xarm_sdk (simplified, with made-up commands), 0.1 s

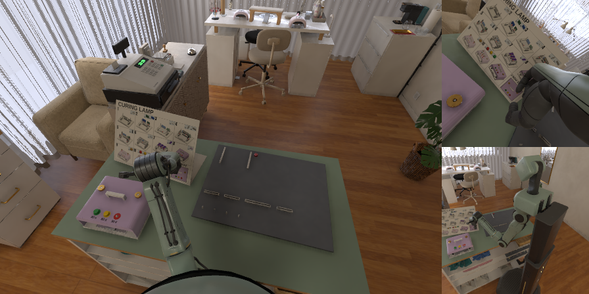R 627 107 140, 3 -1 -100, 98 -20 3, 16, tips 22 31 129, 23 81 130, 8 52 89, -13 49 80. Base. Camera 110 -13 816, 69 -11 -72, -16 -99 0
arm.set_servo_cartesian([627.3, 106.5, 139.6, 178.2, 0.1, 78.4])
arm.set_gripper_position(121)
arm.move_thumb(22.4, 31.1, 128.7)
arm.move_index(23.0, 80.9, 130.2)
arm.move_middle(7.5, 52.2, 89.3)
arm.move_ring(-13.3, 48.7, 79.5)
base.move(0.0, 0.0, 0.0)

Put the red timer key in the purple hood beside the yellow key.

arm.set_servo_cartesian([643.8, 47.0, 139.5, 178.2, 0.1, 76.9])
arm.move_thumb(22.3, 30.8, 128.8)
arm.move_index(22.8, 80.5, 130.1)
arm.move_middle(7.4, 52.3, 89.3)
arm.move_ring(-13.2, 48.8, 79.6)
base.move(0.1, 0.0, 0.0)
